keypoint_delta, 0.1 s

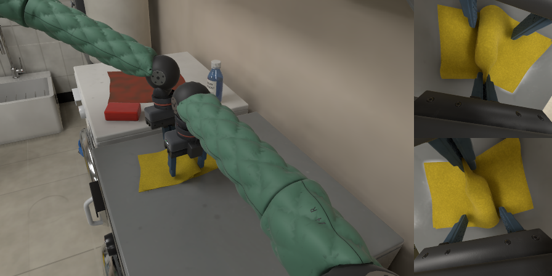R -36 534 624, -7 99 12, 88 0 47, 71. L -87 530 713, 7 99 -12, -87 0 -50, 4. Camera 560, 2 58 82, 100 -3 0

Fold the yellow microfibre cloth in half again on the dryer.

R497502500522500513479500488 L500500500504499501496499497
